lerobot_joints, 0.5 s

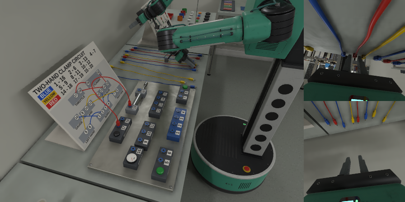R joints 106 22 -125 92 40 -52 -80, 780 -105 209, 81 1 -59, -1 100 0, 26. L joints 76 4 -113 79 133 -83 63, 370 -63 20, -81 0 -59, 0 -100 0, 19. Torso joints 655. Base. Camera 279 1095 684, 23 -73 -65, -96 -29 -1
{"right_j1.pos": 105.6, "right_j2.pos": 22.3, "right_j3.pos": -124.5, "right_j4.pos": 92.5, "right_j5.pos": 40.3, "right_j6.pos": -51.8, "right_j7.pos": -80.0, "right_grip.pos": 24, "left_j1.pos": 75.9, "left_j2.pos": 4.2, "left_j3.pos": -112.9, "left_j4.pos": 78.8, "left_j5.pos": 132.8, "left_j6.pos": -82.5, "left_j7.pos": 63.2, "left_grip.pos": 17, "t1.pos": 654.7, "forward.pos": 0.0, "left.pos": 0.0, "turn_left.pos": 0.0}

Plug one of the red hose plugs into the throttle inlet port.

{"right_j1.pos": 105.2, "right_j2.pos": 22.2, "right_j3.pos": -124.6, "right_j4.pos": 92.3, "right_j5.pos": 39.8, "right_j6.pos": -51.7, "right_j7.pos": -79.7, "right_grip.pos": 24, "left_j1.pos": 75.5, "left_j2.pos": 3.6, "left_j3.pos": -113.8, "left_j4.pos": 77.8, "left_j5.pos": 132.9, "left_j6.pos": -82.1, "left_j7.pos": 62.4, "left_grip.pos": 17, "t1.pos": 658.6, "forward.pos": 0.0, "left.pos": 0.0, "turn_left.pos": 0.0}
